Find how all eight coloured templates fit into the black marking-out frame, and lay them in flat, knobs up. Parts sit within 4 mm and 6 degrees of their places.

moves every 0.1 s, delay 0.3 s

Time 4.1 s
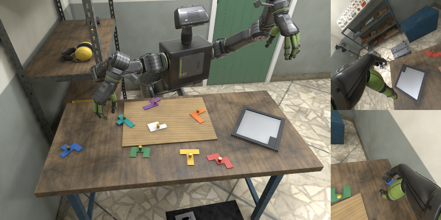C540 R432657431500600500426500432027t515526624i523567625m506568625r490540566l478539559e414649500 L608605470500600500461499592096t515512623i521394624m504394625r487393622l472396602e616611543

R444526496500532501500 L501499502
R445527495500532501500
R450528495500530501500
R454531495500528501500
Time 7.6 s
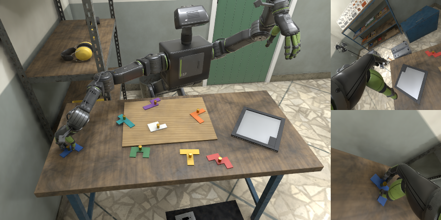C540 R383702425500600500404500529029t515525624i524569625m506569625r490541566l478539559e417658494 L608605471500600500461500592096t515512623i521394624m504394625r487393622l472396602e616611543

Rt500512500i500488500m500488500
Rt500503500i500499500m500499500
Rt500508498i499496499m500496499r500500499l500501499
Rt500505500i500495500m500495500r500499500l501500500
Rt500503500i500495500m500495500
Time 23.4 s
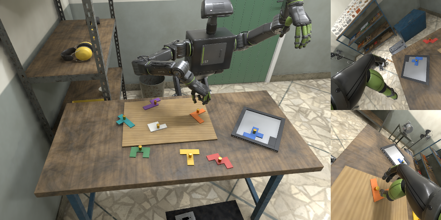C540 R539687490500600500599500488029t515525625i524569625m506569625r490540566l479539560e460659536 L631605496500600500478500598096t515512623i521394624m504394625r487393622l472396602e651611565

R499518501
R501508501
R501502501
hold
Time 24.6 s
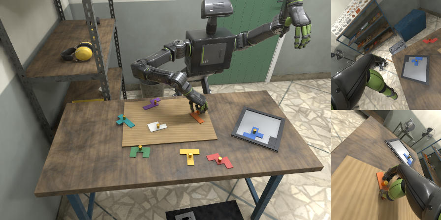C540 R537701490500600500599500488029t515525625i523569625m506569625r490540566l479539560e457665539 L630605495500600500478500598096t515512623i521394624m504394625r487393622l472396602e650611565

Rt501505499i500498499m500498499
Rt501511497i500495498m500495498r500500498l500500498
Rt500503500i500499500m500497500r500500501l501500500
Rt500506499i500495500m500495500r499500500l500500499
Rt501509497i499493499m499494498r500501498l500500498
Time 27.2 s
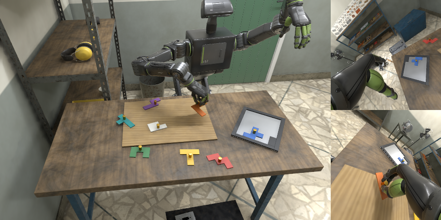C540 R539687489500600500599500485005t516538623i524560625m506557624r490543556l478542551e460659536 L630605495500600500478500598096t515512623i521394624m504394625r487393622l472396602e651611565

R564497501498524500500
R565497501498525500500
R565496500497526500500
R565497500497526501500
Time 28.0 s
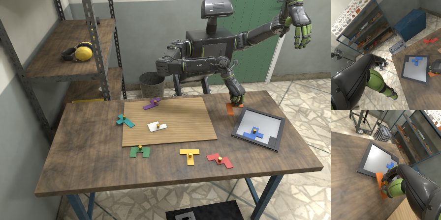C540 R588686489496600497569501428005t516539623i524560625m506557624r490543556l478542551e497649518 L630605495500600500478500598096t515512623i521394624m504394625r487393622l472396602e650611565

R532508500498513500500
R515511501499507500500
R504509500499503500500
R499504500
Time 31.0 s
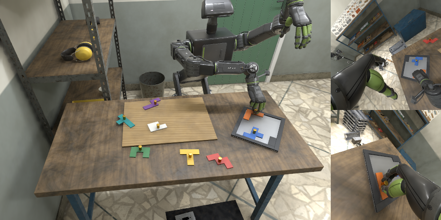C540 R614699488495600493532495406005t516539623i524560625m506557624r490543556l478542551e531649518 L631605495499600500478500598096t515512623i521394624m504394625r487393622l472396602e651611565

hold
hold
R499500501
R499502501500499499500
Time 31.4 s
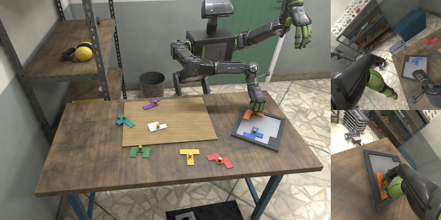C540 R614699488495600493532495406005t516538623i524560625m505556624r490543556l478542551e531649518 L631605495499600500478500598096t515512623i521394624m504394625r487393622l472396602e650611565

R499504501
R499504501
R499502502
R498499504 L499499501
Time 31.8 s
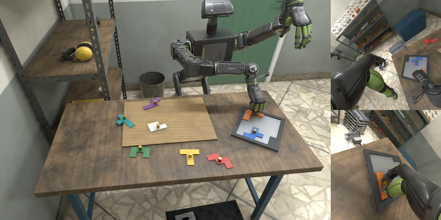C540 R614700488496600493533495406004t516538623i524560625m505555624r490543556l478542551e531650518 L631605495499600500478500598096t515512623i521394624m504394625r487393622l472396602e650611565

hold
R498499502
R499499502t500512496i498491497m500496498
hold
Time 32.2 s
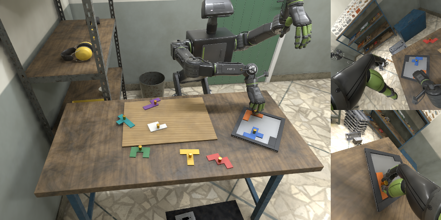C540 R614701489496600493533495406004t516539623i524560625m505555623r490543556l478542551e530651518 L631605495499600500478500598096t515512623i521394624m504394625r487393622l472396602e650611565

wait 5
Rt500506498i499495499m500498499
Rt501500500i500499500m500499500
Rt500498500i500502500m500502500
R499500501t500496500i500504500m500504500
Rt499489500i500509499m500512500r500499502l500499501
Rt499488501i500510500m501514501r500497503l501497503
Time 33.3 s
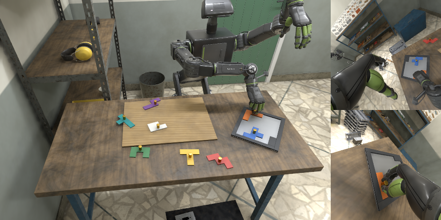C540 R614701489496600493533495406005t516538623i524561625m505555624r490543556l478542551e530651517 L631605495499600500478500598096t515512623i521394624m504394625r487393622l472396602e650611565

Rt499487501i500504500m501509501r500498506l500499504
Rt500488501m501503501r500499504l500499503
R499494502t501488502l500500502
R500485502t502488502r500500502l500500503
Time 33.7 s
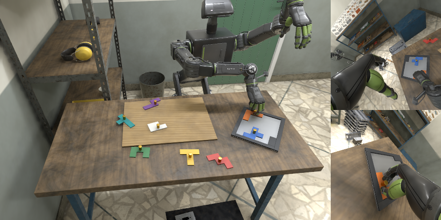C540 R614701489496600493533495406021t515532623i524569625m505566624r490541558l478540552e530651517 L631605495499600500478500598096t515512623i521394624m504394625r487393622l472396602e650611565

R493474502500498500500t501496501i500499500r500500502
R480465504500496500500t500504500r500500502l500500503
R464467506500493500500r500500502l501500502
R449477507501490500500r500500502e443488499
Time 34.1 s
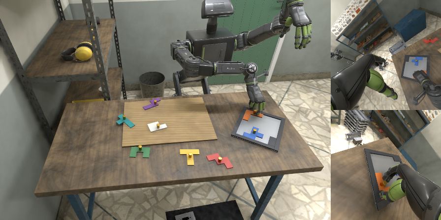C540 R614699489496600493533495406035t515520625i524570625m506569625r490540562l478539556e530650518 L631605495499600500478500598096t515512623i521394624m504394625r487393622l472396602e650611565

R439488508502489500500t500502499r500500502
R436495510502488500500l500499501
R436499510502487501500t500501500
R436500510502487501500
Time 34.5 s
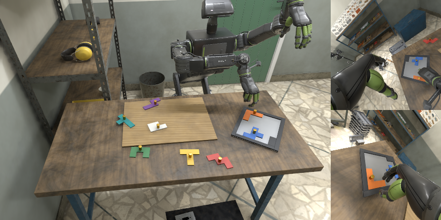C540 R601686491496600493542495410031t515523625i524569625m506569625r490540565l479540559e514644517 L631605495499600500478500598096t515512623i521394624m504394625r487393622l472396602e650611565

R436500510502487500500e431510528
R437499510502487500500
R437499510501488501500
R437500510501488501500
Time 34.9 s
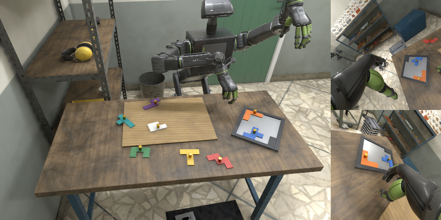C540 R573685495497600494558497419029t515525624i524569625m506569625r490540566l478539560e484647522 L630605495499600500478500598096t515512623i521394624m504394625r487393622l472396602e650611565

R438499510502487500500
R438499510502487500500
R438499510502488501500
R437499510502488501500
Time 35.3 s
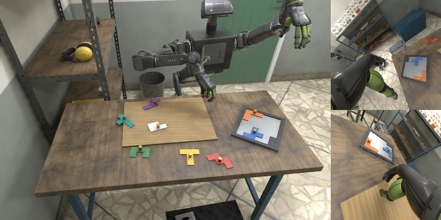C540 R546685499498600495572498431029t515525624i524569625m506569625r490540566l478539560e457652539 L630605495500600500478500598096t515512623i521394624m504394625r487393622l472396602e651611565

R438499510502487500500
R438499510501487500500
R439500510501488501500
R440501510501488501500
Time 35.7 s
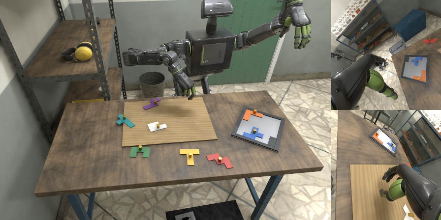C540 R519685503499600497584500445029t515525624i524569625m506569625r490540566l478539560e442658561 L630605495500600500478500598096t515512623i521394624m504394625r487393622l472396602e650611565

R446506509502489500500
R455512507502490500500e496504515
R469516505501493501500e497504510
R485515503e498502506
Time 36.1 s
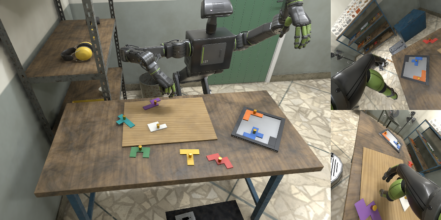C540 R493686507500600498592499461029t515525624i524569625m506569625r490540566l478539560e436660577 L630605495500600500478500598096t515512623i521394624m504394625r487393622l472396602e650611565

R497510501500499501500e499500502
R501505501e499500500
R501501500e499500499
Re500500499
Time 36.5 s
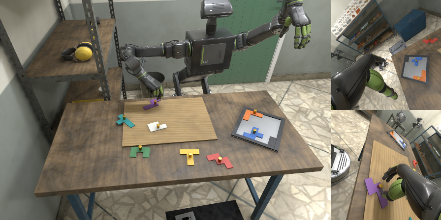C540 R479692509500600499596499471029t515525624i524569625m506569625r490540566l478539560e435661583 L630605495500600500478500598096t515512623i521394624m504394625r487393622l472396602e650611565

hold
hold
hold
hold
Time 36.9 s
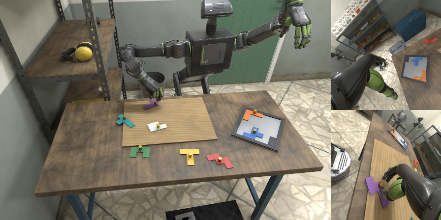C540 R479694509500600500596500471029t515525624i524569625m506569625r490540566l478539560e435661583 L630605495500600500478500598096t515512623i521394624m504394625r487393622l472396602e650611565

hold
hold
R502499501
R503499502
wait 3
R503506501
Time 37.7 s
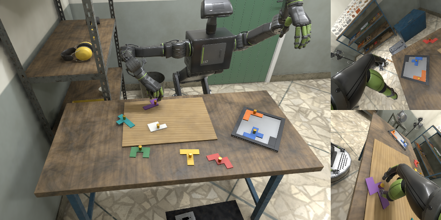C540 R479694509500600499596500471029t515525624i524569625m506569625r490540566l478539560e435661583 L630605495500600500478500598096t515512623i521394624m504394625r487393622l472396602e650611565

R505513502
R503516502
R501514502
R501508501
hold
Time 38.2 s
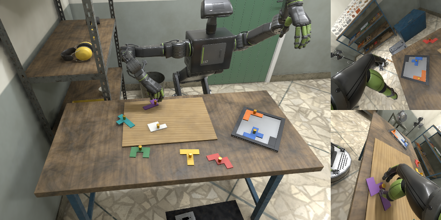C540 R480696509500600500596500471029t515525624i524569625m506569625r490540566l478539560e435661583 L630605495500600500478500598096t515512623i521394624m504394625r487393622l472396602e650611565

hold
hold
Rt500512500i500490500m500489500
Ri500489500
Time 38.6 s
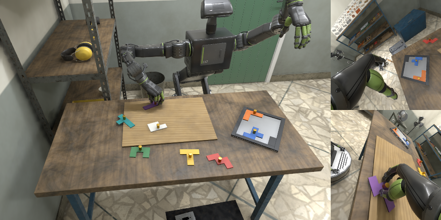C540 R480701509500600500596500471029t515525624i524569625m506569625r490540566l478539560e435661584 L630605495500600500478500598096t515512623i521394624m504394625r487393622l472396602e650611565

Rt500508500i500492500m500492500
Rt500505498i499498499m500498499r500500499l501500499
Rt501510496i499497499m500496498r500500497l501500497
Rt501514495i499496498m499494497
R501497501t500511496m499493497r500500497l501500497
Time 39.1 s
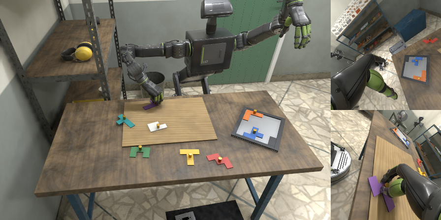C540 R480701509500600500596500471010t515534625i524559625m506560625r490540566l478539560e435661584 L630605495500600500478500598096t515512623i521394624m504394625r487393622l472396602e650611565

R501495501t500510497i500497499m499492496r500500497l501501497
R501487501m500491496r500500497
R501476501t499509497r500500497l500500498
R501470501t498510497i499499500m500490496r500500497l500500498
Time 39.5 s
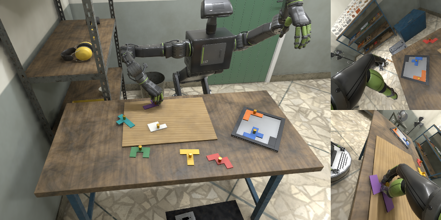C540 R480701509500600500596500471004t516539623i523555623m506561625r490540563l479539557e435661584 L630605495500600500478500598096t515512623i521394624m504394625r487393622l472396602e650611565

R501471501t498510496l500500498
R501478501t498511496i500498500r500501498l500501498
Ri500498499m500489495
hold
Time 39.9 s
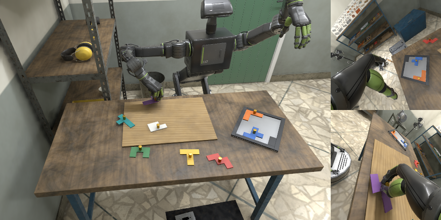C540 R480692510500600499596500471003t517539623i523554623m506560625r490540559l479539554e435661583 L630605495500600500478500598096t515512623i521394624m504394625r487393622l472396602e650611565

Rt497511496r499501499l500501499
R501498501
R505498500500501500500
R514498498500503500500i500499500r500502499l500501499
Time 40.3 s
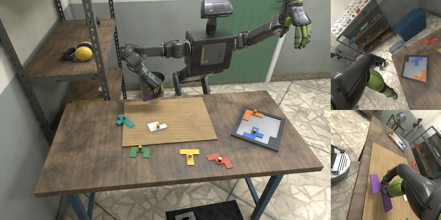C540 R480687510500600499596500471002t517539623i523552623m507560625r490541557l479540552e435661582 L630605495500600500478500598096t515512623i521394624m504394625r487393622l472396602e650611565

R528498494500505500500
R544498489500509500500
R556498487500511500500
R561498486500512500500
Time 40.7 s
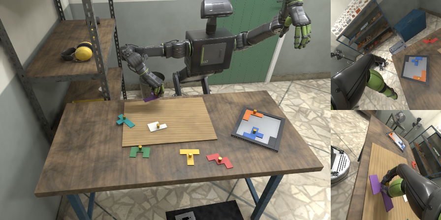C540 R483687509500600500595500469003t516539623i523552623m507560625r490542556l478541551e435661581 L630605495500600500478500598096t515512623i521394624m504394625r487393622l472396602e650611565

R562498486500513500500e515494461
R563497486500513500500e519490458
R563497486499513500500
R563497486499513500500
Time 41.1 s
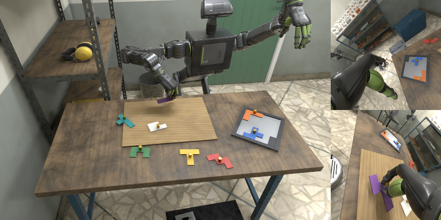C540 R504687504499600501589501455002t516539623i523552623m507560625r490543556l478542551e439660569 L630605495500600500478500598096t515512623i521394624m504394625r487393622l472396602e650611565

R562498486500513500500
R562498486500513500500
R563497486499513500500e548485456
R563497485499513500500
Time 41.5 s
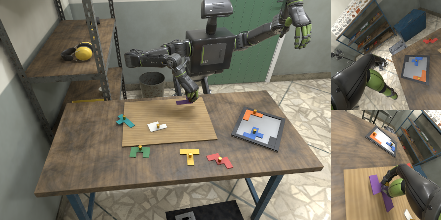C540 R531686497499600501579501439002t516539623i523552623m507560625r490543556l478542551e449655549 L630605495500600500478500598096t515512623i521394624m504394625r487393622l472396602e650611565

R562497485499513500500t496511496m499488495
R562498486500513500500
R562498486500513500500
R562498486499513501500e567489481
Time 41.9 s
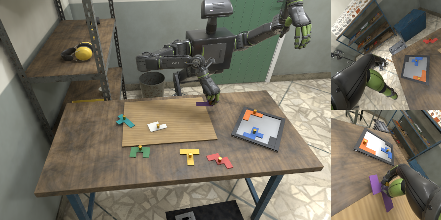C540 R558686491499600501567502425002t516539623i523552623m507560625r490543556l478542551e469650530 L630605495500600500478500598096t515512623i521394624m504394625r487393622l472396602e650611565

R561498485499513501500e569489488
R561497485499513500500e571492494
R561499485500513500500e574498500
R560500486500513500500t499511496e576500507
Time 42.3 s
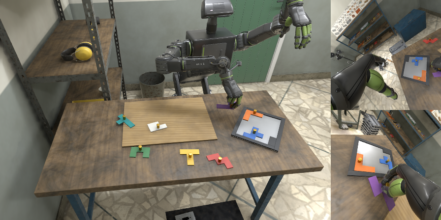C540 R584686484499600502551502414003t515538624i523551623m507560625r490543556l478542551e497646518 L630605495500600500478500598096t515512623i521394624m504394625r487393622l472396602e651611565

R554504487499512501500e571502514
R546508489499510501500
R531511492499507500500
R515512496499504500500
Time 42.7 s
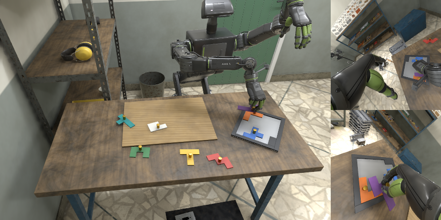C540 R611686478499600503534503406003t515538624i523551623m507560625r490543556l478542551e528644518 L631605495500600500478500598096t515512623i521394624m504394625r487393622l472396602e650611565

R502509497
R498504499
R498500500
hold
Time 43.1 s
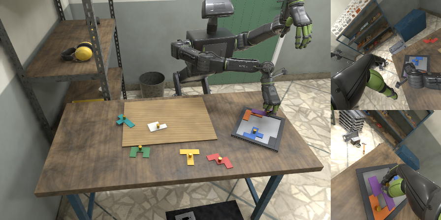C540 R626690475498600502524503403003t515538624i523551623m507560625r490543556l478542551e548647524 L631605495499600500478500598096t515512623i521394624m504394625r487393622l472396602e650611565

Rt500511496m498488494
R499499501
hold
hold
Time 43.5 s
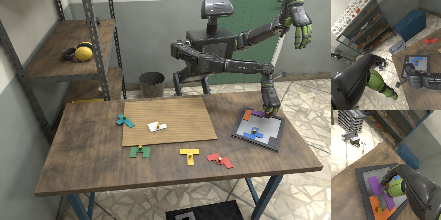C540 R626692474498600502524502403003t515538624i523551623m507560625r490543556l478542551e548648524 L631605495500600500478500598096t515512623i521394624m504394625r487393622l472396602e650611565

hold
hold
hold
R497498500
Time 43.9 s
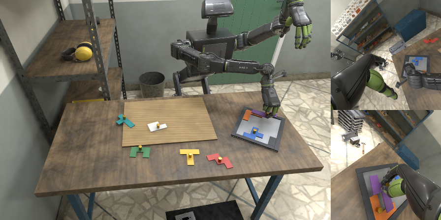C540 R626692474498600502524502403002t516538624i523551623m506559625r490543556l478542551e548648524 L631605495499600500478500598096t515512623i521394624m504394625r487393622l472396602e650611565

hold
hold
hold
R499500501500497499500
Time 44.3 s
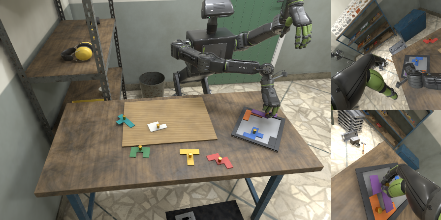C540 R626692474498600502524502403002t516538624i523551623m506559625r490543556l478542551e548648524 L631605495499600500478500598096t515512623i521394624m504394625r487393622l472396602e650611565

R499503501500493499500
R499508500500492499500
R499511500500494499500
R500511501500496500500t498511496m500488494
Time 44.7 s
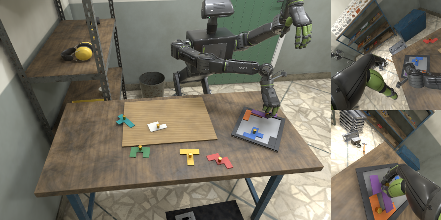C540 R626692474499600502527502404002t516538624i523551623m506559625r490543556l478542551e547648524 L631605495499600500478500598096t515512623i521394624m504394625r487393622l472396602e650611565

R499509501
R499505501
hold
hold
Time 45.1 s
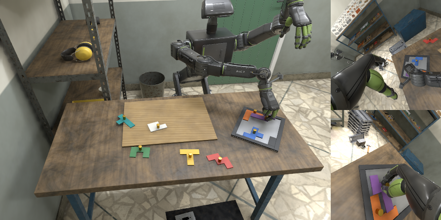C540 R626697474499600502535502406002t516538624i523551623m506559625r490543556l478542551e545651522 L631605495499600500478500598096t515512623i521394624m504394625r487393622l472396602e650611565

hold
R499499501
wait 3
R499500501500501500500
R500502501500502501500
R500504501
R500505501
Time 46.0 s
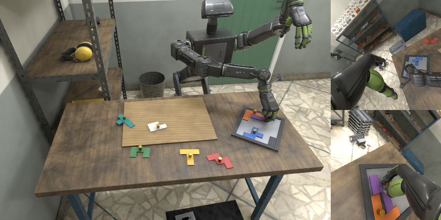C540 R626698474499600502535502406002t516538624i523551623m506559625r490543556l478542551e545652522 L631605495499600500478500598096t515512623i521394624m504394625r487393622l472396602e650611565

R499503503
R498500504
R498499504
R498499503
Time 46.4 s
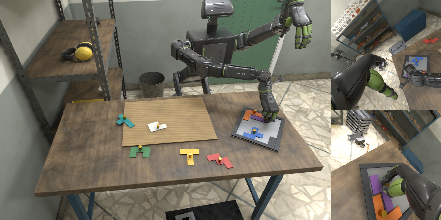C540 R626700474498600502533503406002t516538624i523551623m506559625r490543556l478542551e546653522 L631605495499600500478500598096t515512623i521394624m504394625r487393622l472396602e650611565

hold
hold
hold
hold
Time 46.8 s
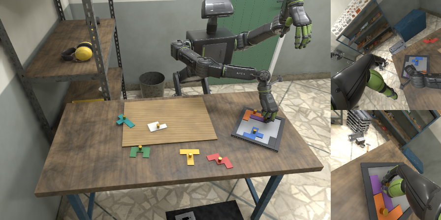C540 R626701475498600502533502406002t516538624i523551623m506559625r490543556l478542551e545653522 L631605495499600500478500598096t515512623i521394624m504394625r487393622l472396602e650611565

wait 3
Rt498506498m500494497
Rt500501500m500499500
Rt500498500i500502500m500502500
Rt500496500i500505500m500504500
Rt499489500i501512502m500510500r500499502l500499501
Rt499487500i501512502r500497503l501498505
Rt499492500i501510502m500504500r500498506l500499504
Ri500506501r500499504l500500504
Rl501499504
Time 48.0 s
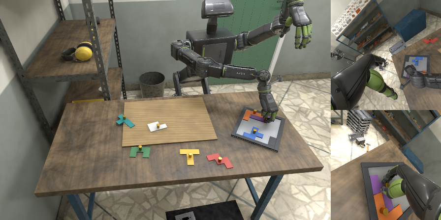C540 R626701475498600502533503406013t516533624i523557623m507565625r490543556l478542551e545653522 L631605495499600500478500598096t515512623i521394624m504394625r487393622l472396602e650611565

Ri500502500r500500502
R498493501r500500502l501499503
R498484501r500500502
R491473501500502500500r500500502e496484500
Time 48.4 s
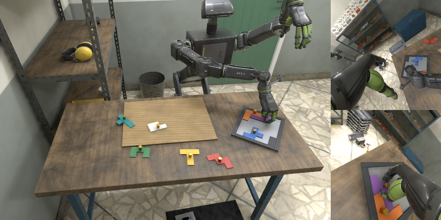C540 R626701475498600502533503406028t515525624i523568625m507569625r490540562l478540556e545653522 L631605495499600500478500598096t515512623i521394624m504394625r487393622l472396602e650611565

R478464501500506500500r500500502e485478497
R461466501500511500500r500500502e469479493
R446478502500515500500e455483491
R436490501500518500500e449489491
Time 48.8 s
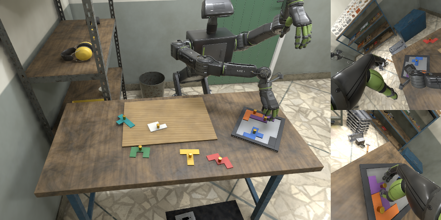C540 R625695475498600502532503405029t515525624i524569625m507569625r490540564l479539559e544650522 L631605495499600500478500598096t515512623i521394624m504394625r487393622l472396602e650611565

R432496501500519500500e448494493
R433499501500519501500e450495497
R434500501500519501500e453497500
R433499502500520501500e453499503
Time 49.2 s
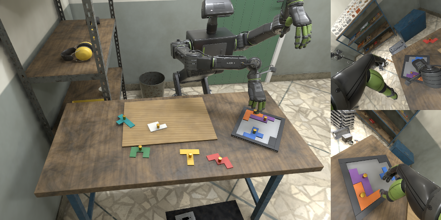C540 R604685475499600502512502401029t515525624i524569625m507569625r490540566l479539559e526642519 L631605495499600500478500598096t515512623i521394624m504394625r487393622l472396602e650611565

R433499502500519501500e454500506
R433500501500519501500e454500509
R433500501500519501500e456502511
R433499501500519501500e457503513
